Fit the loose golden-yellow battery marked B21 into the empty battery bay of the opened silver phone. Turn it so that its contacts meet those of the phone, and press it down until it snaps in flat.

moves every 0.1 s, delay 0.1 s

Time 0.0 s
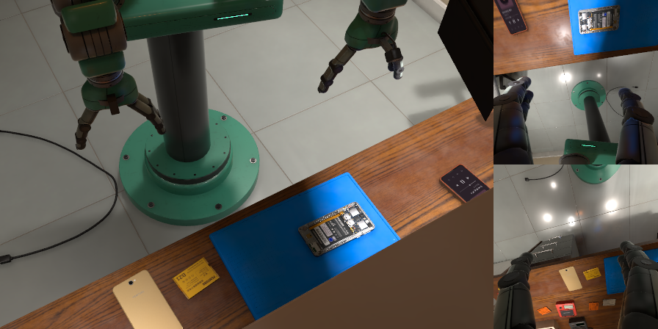C554 R439701411500600500595500532126t500425646i512574647m488574647e420598462 L551687435500600500405500468126t500575645i512426647m488426647e530593490

hold
R503501496500505499500t500506500i500494500m500494500 L500499501
R506504490501513497500t500512500i500489500m500489500 L499499504
R510507483502524494500i500489500m500489500 L499498506
R514511478503532492500t500510499i500490499m500490499 L498498507
R516514476503536491500t500507500i500489500m500489500 L498498507
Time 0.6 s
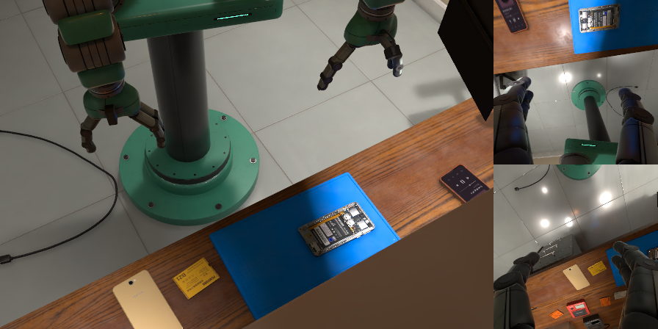C554 R443703405507600502600493502107t500437646i512561647m488561647e420602455 L550686437500600500405500468126t500575645i512426647m488426647e530592492

R516514474503538491500t500506500i500489500m500489500 L498498508
R516513474503538491500t500505500i500488500m500488500 L499498509
R516516475503539490500t500506500i500490500m500490500 L499498510
R516517476502539490500t500507500i500496500m500496500 L499498510
R516516475502539490500t500508500i500497500m500497500 L498497509
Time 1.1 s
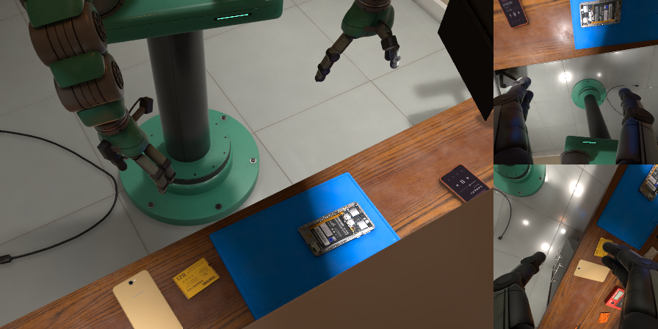C554 R452711391524597497576480438083t500447646i512546647m488546647e418610445 L549685442500600500405500468126t500575645i512426647m488426647e529590496

R516517476502538491500t500499500i500498500m500498500 L498497509
R516519477502538491500t500508500i500489499m500489499 L498497510
R516520478502538490500t500502500i500499500m500499500 L499497511
R515521478502539490500t500506500i500498500m500498500 L498497511
R514522479503539491500t500501499i500505500m500505500 L498498511
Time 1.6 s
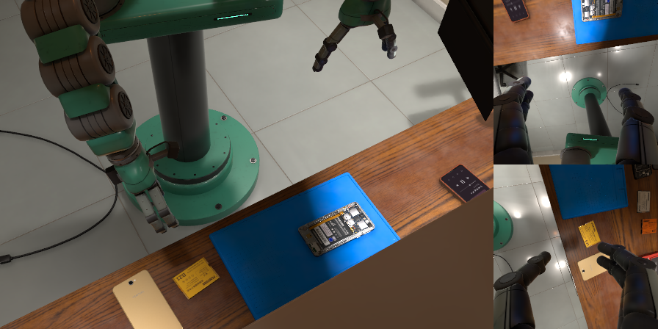C554 R460720379533593483515477404072t500453646i512542647m488542647e421619440 L548683447500600500405500468126t500575645i512426647m488426647e528587502

R514522479502539491500 L498498510
R514524481502539491500 L499497509
R514525482502539491500 L499497509
R513526483502537491500 L499497508
R510525486501534492500 L498497508
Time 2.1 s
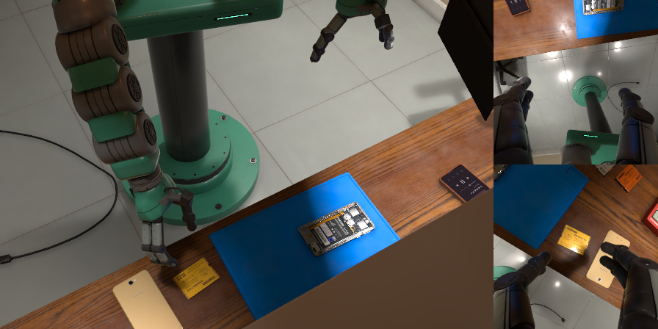C554 R468733369530590467448486416074t500454645i512545646m488545646e432629437 L548682452500600500405500468126t500575645i512426647m488426647e527585506

R508521489501529493500 L498498507
R507516492500523494500 L499499506
R503511495500515496500 L500499504
hold
hold
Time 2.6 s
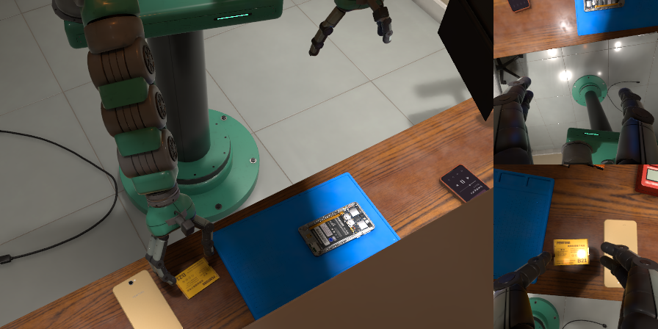C554 R470740365524588460422493438074t500454645i512545646m488545646e439636438 L547681455500600500405500468126t500575645i512426647m488426647e526584508

hold
R501502500
R504510498
R508518496
R507523496
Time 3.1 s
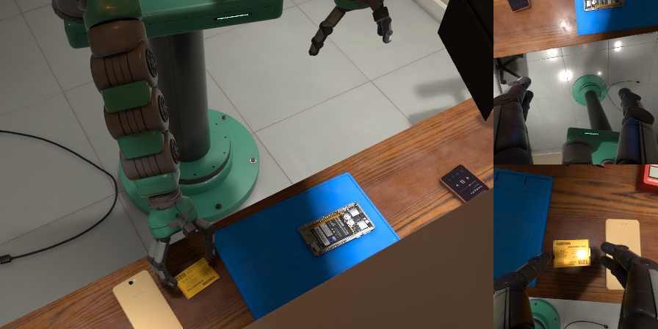C554 R471743364524588459422493438074t500454645i512545646m488545646e439637437 L547681455500600500405500468126t500575645i512426647m488426647e526584508

R505522497
R502514499
R501505500
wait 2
R500501500
R500503500
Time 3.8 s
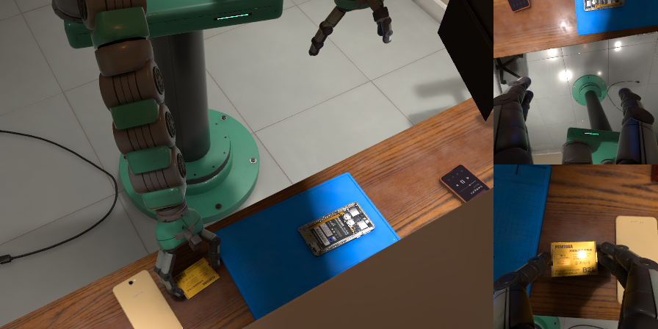C554 R473750363524588459422493438074t500454645i512545646m488545646e441644434 L547681455500600500405500468126t500575645i512426647m488426647e526584508

R500504500
R501505501
R501506501
R500500500t500500501
Rt500499501
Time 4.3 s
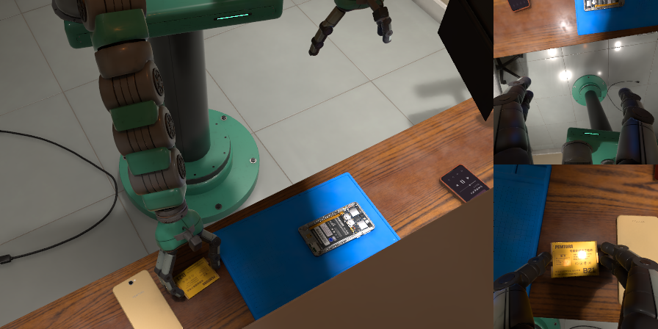C554 R473751363525588459422494438074t500455645i512545646m488546646e441645434 L547681455500600500405500468126t500575645i512426647m488426647e526584508

Rt500499501
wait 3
R500500501
R500499501500499501500
hold
hold
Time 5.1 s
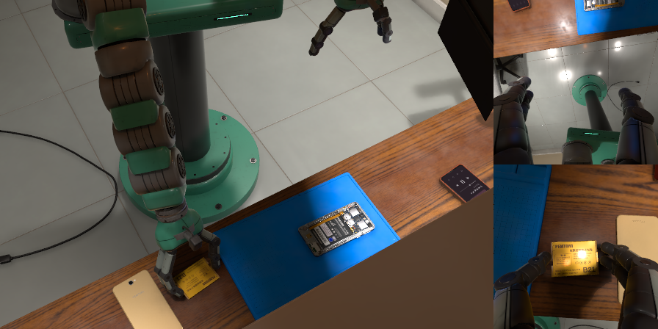C554 R473750363524588459422493438074t500454646i512545646m488545646e441644434 L547681455500600500405500468126t500575645i512426647m488426647e526584508

hold
Rt500505499i500494500m500494500
Rt500511499i500488500m500488500
Rt500512500i500488500m500488500
Rt500512500i500488500m500488500
Rt500503500i500498500m500497500
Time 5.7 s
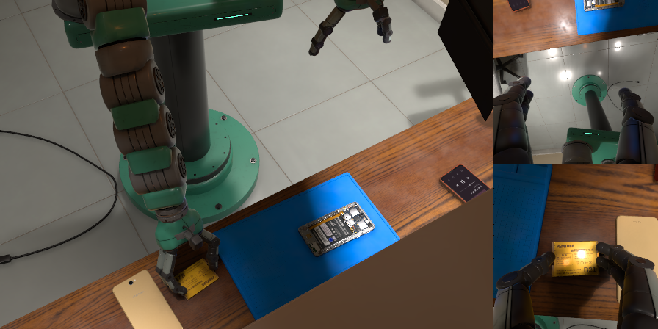C554 R473750363524588459422493438055t500464645i512535646m488536646e441644434 L547681455500600500405500468126t500575645i512426647m488426647e526584508

Rt500509498i500495499m500492499
Rt500516496i500491498m500486498
Rt500519495i500489497m500485497
R500500499m500484497
R500498499i500496499
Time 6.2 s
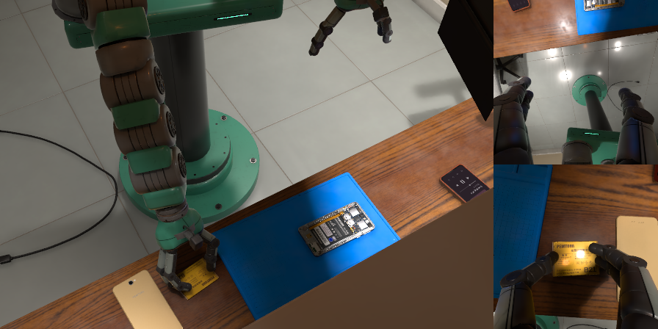C554 R473750363524588459422493438047t500467645i512523644m488539647e442644434 L547681455500600500405500468126t500575645i512426647m488426647e526584508

R503493501500501500500t500515496
R507487503
R519483507500502500500
R534480512500503499500
R547482518500504499500
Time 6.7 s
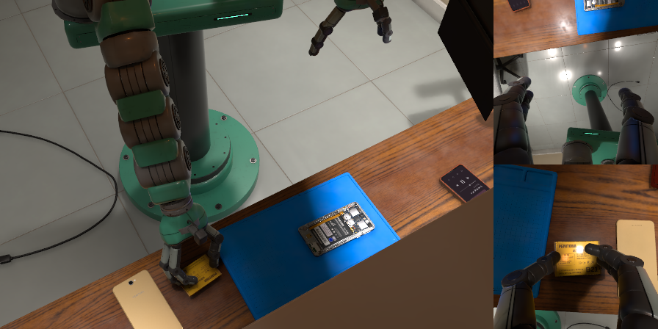C554 R476746365523588459421493439045t500468645i512521644m488540647e444642437 L547681455500600500405500468126t500575645i512426647m488426647e526584508

R552488520500504500500
R553493521500504500500
R554495520500504500500
R552497520501504500500
R554498520500504499500
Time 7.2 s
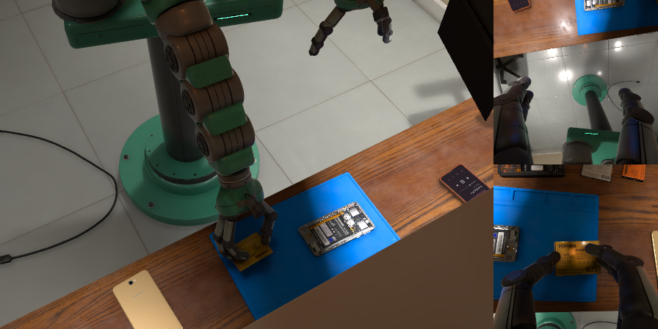C554 R505740376519588457416492446045t500468644i512521644m488540647e465644451 L547681455500600500405500468126t500575645i512426647m488426647e526584508

R554500520500503499500
R554503520500503499500
R551506519500504499500
R545507518500504499500
R536509514
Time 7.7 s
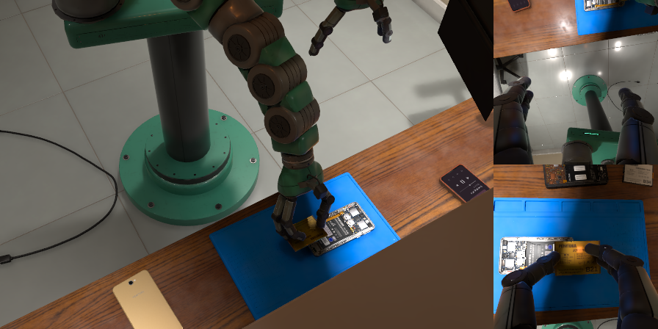C554 R532741386516588456412492452045t500468644i512521644m488540647e479653455 L547681455500600500405500468126t500575645i512426647m488426647e526584508

R524510509500501499500
R513509504500501499500
R505505502
hold
hold
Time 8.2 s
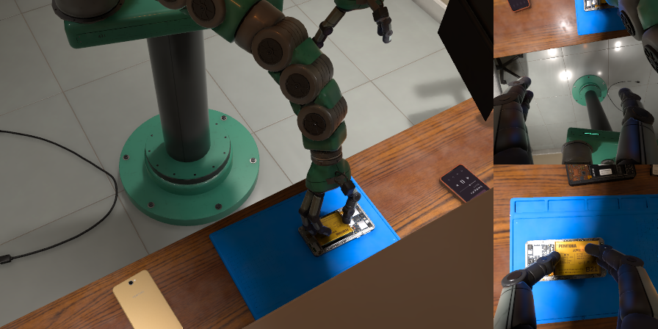C554 R542744389516588456411493454045t500468644i512521644m488540647e484658455 L547681455500600500405500468126t500575645i512426647m488426647e526584508

hold
hold
R501502501
R503503503500499500500
R504505503
R502505502500499500500
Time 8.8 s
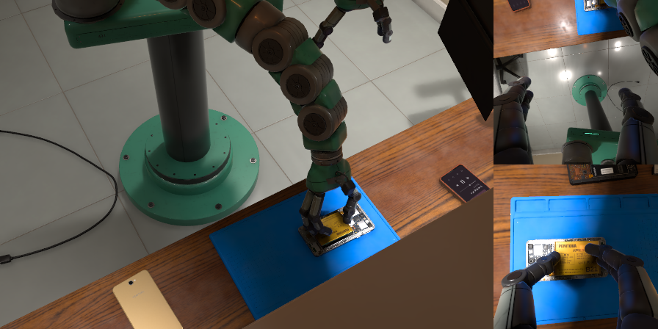C554 R542745390517588456412493453045t500468644i512521644m488540647e484659456 L547681455500600500405500468126t500575645i512426647m488426647e526584508

R501504501500499500500
hold
hold
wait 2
R500501500
R500503500
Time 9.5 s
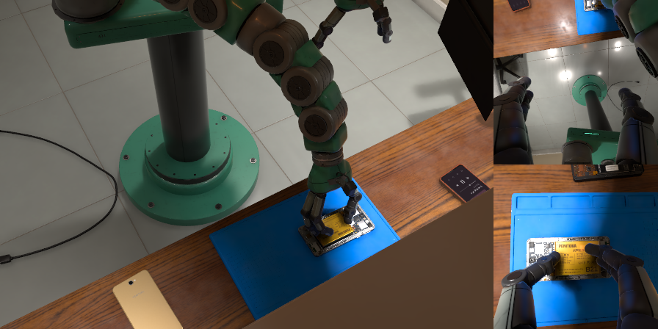C554 R543747390517588456412493453045t500468644i512521644m488540647e484660456 L547681455500600500405500468126t500575645i512426647m488426647e526584508

R500504500
R500505500
R500506500
R500507500
R500507500
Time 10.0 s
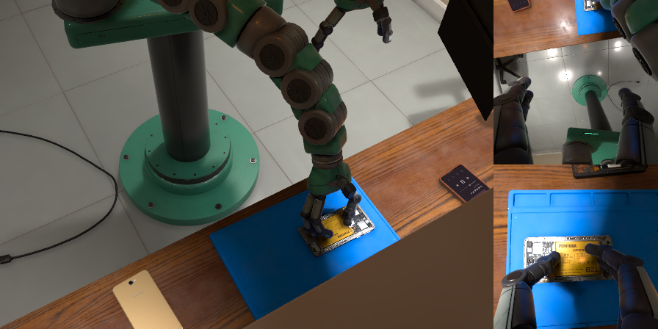C554 R543749390517588456412493452045t500468644i512521644m488540647e484661455 L547681455500600500405500468126t500575645i512426647m488426647e526584508

R500508500
R499508500
R499507500
R499505500
R499503500
R499502500
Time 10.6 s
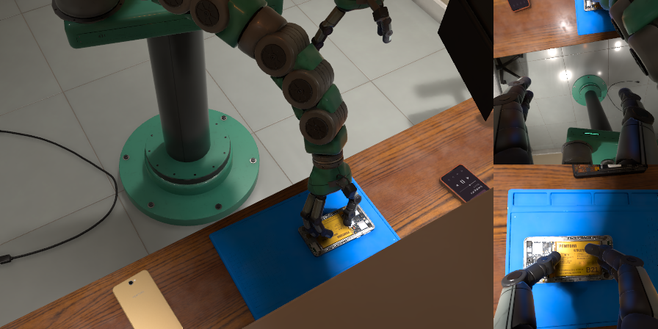C554 R543749391516588455412492452045t500469644i512521644m488540647e485661456 L547681455500600500405500468126t500575645i512426647m488426647e526584508

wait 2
R500503500
R500504499
R500506499
R500508499
R500509499
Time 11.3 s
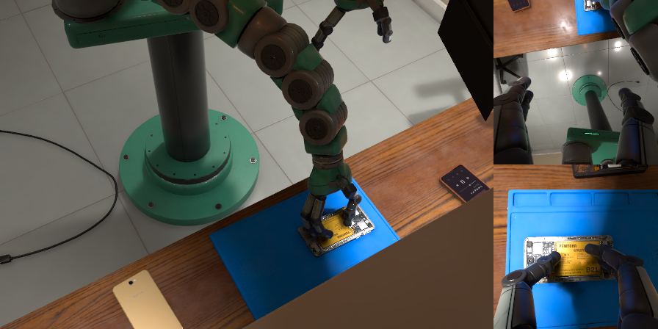C554 R543749390517588455412493453045t500469644i512521644m488541646e485661455 L547681455500600500405500468126t500575645i512426647m488426647e526584508

R500511499
R499512499
R499512499
R499511499
R499509499
R499506499
R499504500
R499503500
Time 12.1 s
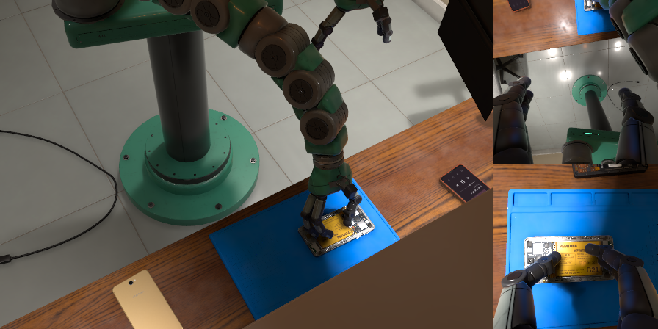C554 R543749390516588456412492453045t500469644i512521644m488541646e485661455 L547681455500600500405500468126t500575645i512426647m488426647e526584508

hold
hold
R500501500t500511498i500502501m500481498
R500499499t500504500i500508502m500487499
R500498499t500495501i500514503m500494500
R501496500t500493501i500515502m500497500
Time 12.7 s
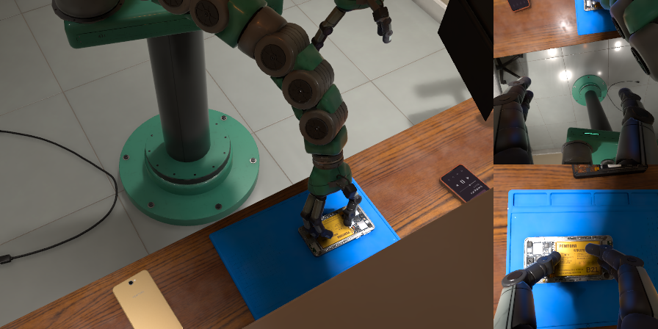C554 R543748390517588456412493453047t500468645i512525645m488540647e485661455 L547681455500600500405500468126t500575645i512426647m488426647e526584508

R501495501t500493501e497499500
R500494501t500495500
R499496500t500498500i500502500
hold
hold
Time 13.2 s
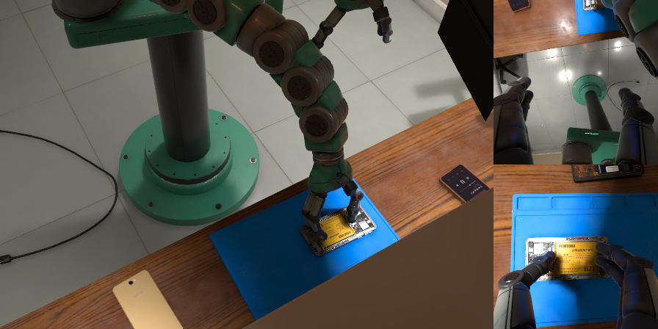C554 R543746390517588456412493453060t500461646i512537647m488538647e484660455 L547681455500600500405500468126t500575645i512426647m488426647e526584508

Rt500503500i500497500m500497500
R501500499499500501500t500508500i500492500m500492500
R501500498499500502500t500512500i500488500m500488500
R500502498t500512500i500489500m500489500
R500503497t500505499i500496499m500496499
R500504498t500502500i500499500m500498500
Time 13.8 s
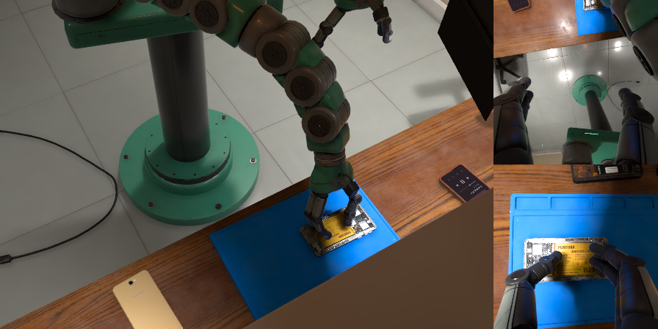C554 R543747390515588455412491453037t500473646i512526647m488526647e485661455 L547681455500600500405500468126t500575645i512426647m488426647e526584508

R501505499t500504499i500497499m500497499
R500505499t500511497i500492498m500492498
R500506500t500501500i500499500m500499500
R500507500t500505499i500496500m500494500
R501508500t500495502i500502502m500500502
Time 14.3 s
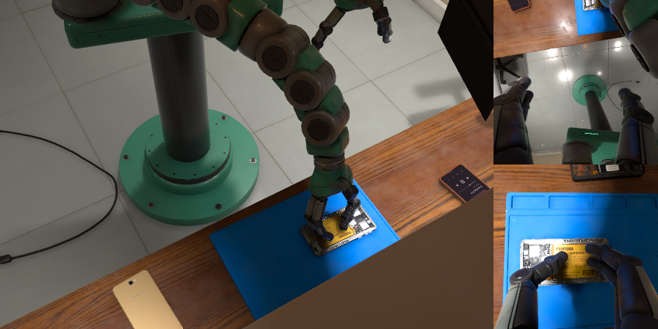C554 R543748389515588455412491453028t500478644i512523646m488524645e485663455 L547681455500600500405500468126t500575645i512426647m488426647e526584508

R500509500i500501501m500500502
Rt500495502
R500506500t500494502m500501503
R500504501
R501502501t500494502
R500500500t500495501m500501502
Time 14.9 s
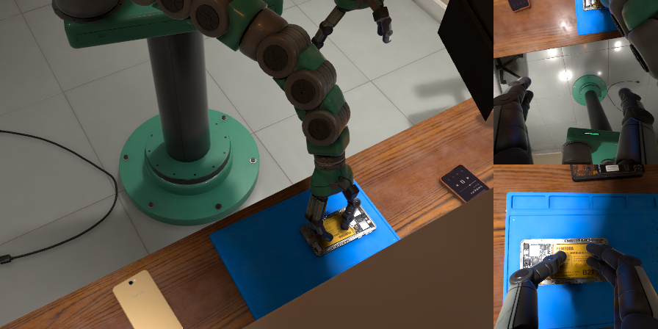C554 R543748389515588455412491453031t500476646i512523647m488524647e485662455 L547681455500600500405500468126t500575645i512426647m488426647e526584508

hold
Rt500499500
R500501500t500502500
Rt500503499
Rt500500499i500503500m500503500
R500498500t500493499i500508500m500510500
R500494500t500487500i500514500m500518499
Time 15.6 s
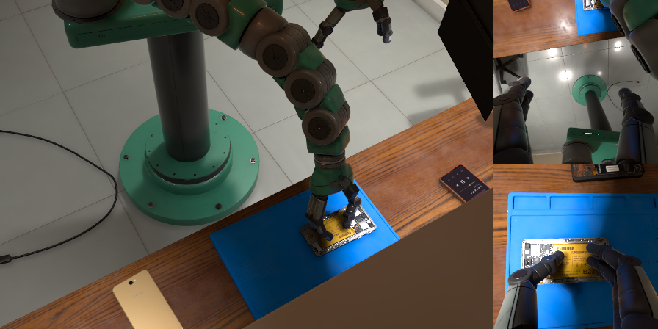C554 R543748389515588455412491453034t500474646i512525647m488524647e485662455 L547681455500600500405500468126t500575645i512426647m488426647e526584508

R500488500t500484500i500517500m500520499
R499483502t500487500i500514500m500513499
R496476507
R493471514t500496500
R489471521
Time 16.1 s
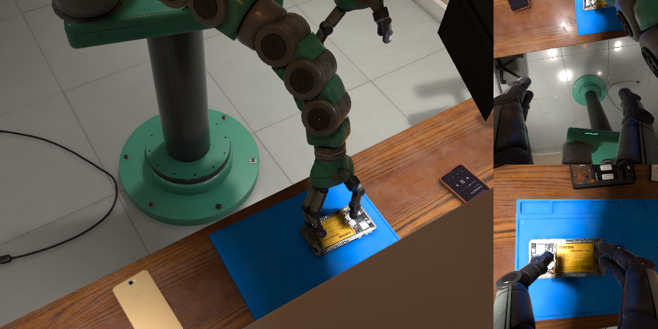C554 R542739391516588455412492453071t500456645i512543647m488544647e483652459 L547681455500600500405500468126t500575645i512426647m488426647e526585508

R487477526
R488482524
R491488519
R495496512e499494512
hold
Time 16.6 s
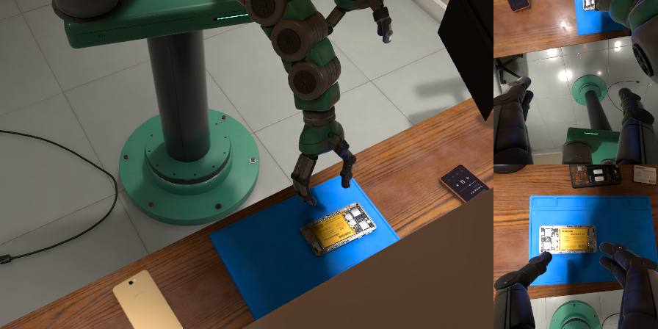C554 R536729402516588455412492453072t500455646i512544647m488544647e483641472 L547681455500600500405500468126t500575645i512426647m488426647e526585508

hold
hold
R499500500
hold
hold
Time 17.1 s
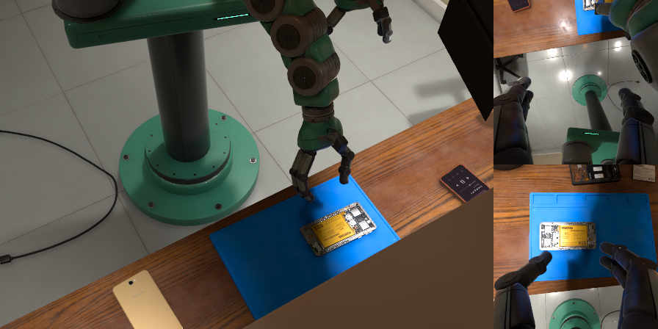C554 R536729403516588455412491453072t500455646i512544647m488544647e482641472 L547681455500600500405500468126t500575645i512426647m488426647e526585508

hold
hold
hold
hold
hold
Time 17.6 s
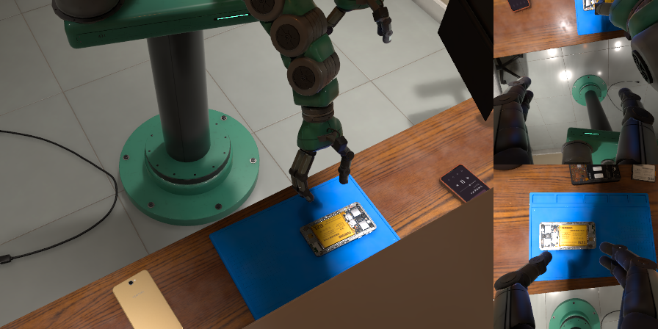C554 R536729403516588455412491453072t500455646i512544647m488544647e482641472 L547681455500600500405500468126t500575645i512426647m488426647e526584508

done
